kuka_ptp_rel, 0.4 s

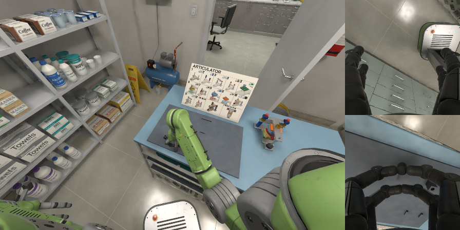R joints -19 -34 78 70 121 143 65, 427 -93 54, 8 -2 -100, 24 97 0, 11, tips 19 -14 130, 18 13 130, -18 4 131, -18 -7 130. L joints 65 -50 88 79 106 164 131, 202 463 86, 0 0 -100, 0 -100 0, 126, tips 18 74 147, 18 -74 147, -18 -74 147, -18 74 147. Torso joints 759. Base. Head -10 50. Camera 107 -12 701, 63 -11 -77, -17 -98 0

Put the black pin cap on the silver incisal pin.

R: PTP_REL {A1 1.95, A2 -1.57, A3 2.94, A4 -0.45, A5 -1.19, A6 1.72, A7 -3.27}
R: GRIP(0.0)
L: PTP_REL {A1 0.03, A2 -0.05, A3 -0.01, A4 0.06, A5 0.02, A6 -0.01, A7 -0.02}
